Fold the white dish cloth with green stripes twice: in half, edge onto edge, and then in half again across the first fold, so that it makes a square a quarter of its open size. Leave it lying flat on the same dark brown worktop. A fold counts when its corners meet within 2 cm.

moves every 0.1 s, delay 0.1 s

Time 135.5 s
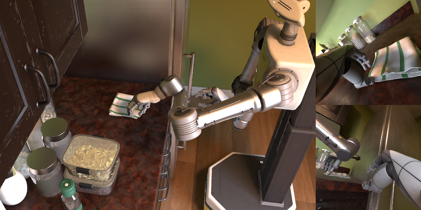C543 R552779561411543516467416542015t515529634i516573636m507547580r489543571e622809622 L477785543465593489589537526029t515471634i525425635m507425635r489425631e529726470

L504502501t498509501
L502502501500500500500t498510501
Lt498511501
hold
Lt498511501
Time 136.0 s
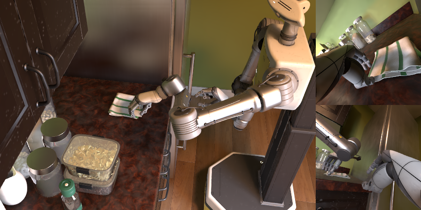C543 R552779561411543516467416542015t515529634i516573636m507547580r489543571e622809622 L478785544464593490589537527030t515472634i525425635m507425635r489425631e528726471

Lt498511501
L502501500t499505501i500501500m500501500r500502500
L502496500t500499500i500505500m500504500r500504500
L502491500500499500500t500491498i500505499m500502499r500505500
L501489500500495497500t502475493i499512497m500506498r500504500
L501490500500491494500t504465487i498518494m500509497r500504500
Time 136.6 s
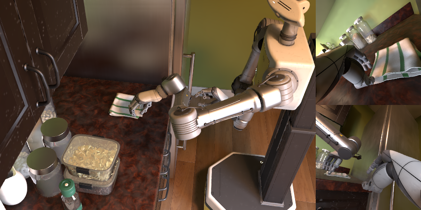C543 R552779561411543516467416542015t515529634i516573636m507547580r489543571e622809622 L478783544465593489589537527026t515471634i525429635m506428635r489428631e528725470

L501492501501488492500t499506502i500498501m500501501r500499500
L500495501501486491500e495496516
L500497500500486490500r500498500e495496517
L501497499500486490500e495492516
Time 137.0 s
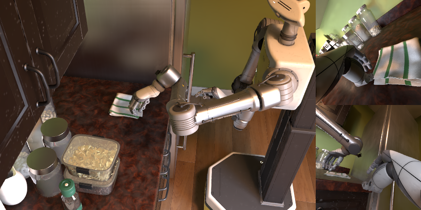C543 R552779561411543516467416542015t515529634i516573636m507547580r489543571e622809622 L478781543479597486586525545018t516465633i524431635m507430635r489429631e527724475

L501497499501486490500e495487515
L500497499501486491500e495482515
L501498499500488493500e496486514
L501498500500491495500e497491512
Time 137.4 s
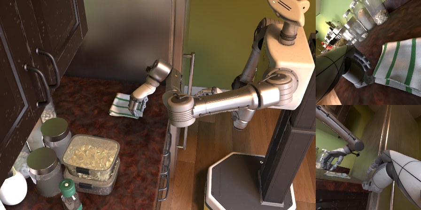C543 R552779561411543516467416542015t515529634i516573636m507547580r489543571e622809622 L479780542496599485578512562023t515469634i524430635m506430635r489429631e525719481

L501498500500496497500
hold
L501498500500500500500
hold
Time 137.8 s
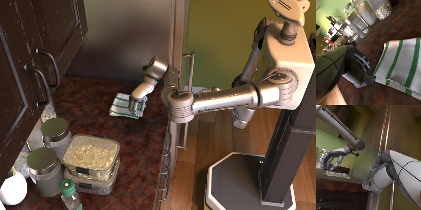C543 R552779561411543516467416542015t515529634i516573636m507547580r489543571e622809622 L479780542501599485574509566023t515469634i524430635m506430635r489429631e524716483

hold
hold
L501507500e499496503
L501513499e499493504
L500513499e499494505
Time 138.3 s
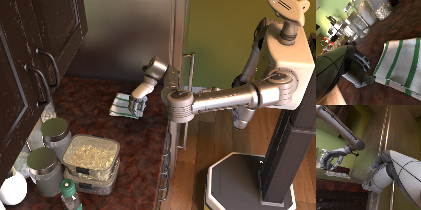C543 R552779561411543516467416542015t515529634i516573636m507547580r489543571e622809622 L479781542501599485574509566023t515469634i524430635m506430635r489429631e524716484

L500511500e499496505
L501509500e499497504
L501505500e499496504
L501503500
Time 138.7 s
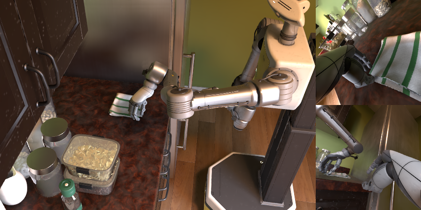C543 R552779561411543516467416542015t515529634i516573636m507547580r489543571e622809622 L479786542501599485574510566023t515469634i524430635m506430635r489429631e524713485

hold
L501503500
hold
Lt500502500
L501503501499505500500t500502501
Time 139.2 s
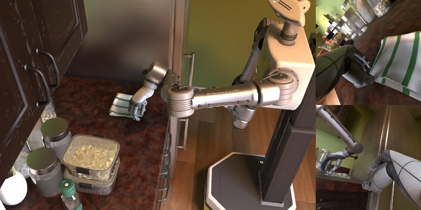C543 R552779561411543516467416542015t515529634i516573636m507547580r489543571e622809622 L479786542501599485574509566023t515468634i524430635m506430635r489429631e524712486

L500503501500510500500
L500503501501508498500
L500503500501503496500t499503501
L501503500501500497500
